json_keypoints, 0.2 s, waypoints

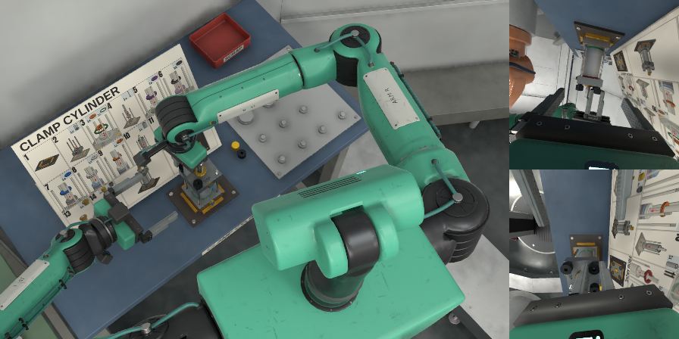R 501 48 149, 0 0 -100, 93 36 0, 20. L 463 134 138, 26 -94 -21, 96 26 0, 110. Base. Camera -90 230 1436, 36 -22 -91, -46 -89 4
{"right": {"points": [500.9, 47.5, 269.0, 482.4, 40.9, 149.0, 519.5, 55.4, 149.1]}, "left": {"points": [432.4, 247.8, 162.4, 525.8, 151.5, 137.8, 400.6, 117.5, 137.9]}, "base": [0.0, 0.0, 0.000]}

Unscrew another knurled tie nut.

{"right": {"points": [501.3, 47.8, 269.0, 486.5, 42.3, 149.0, 516.1, 54.2, 149.0]}, "left": {"points": [432.5, 248.0, 162.5, 525.9, 151.7, 137.8, 400.7, 117.6, 137.9]}, "base": [0.0, 0.2, 0.000]}
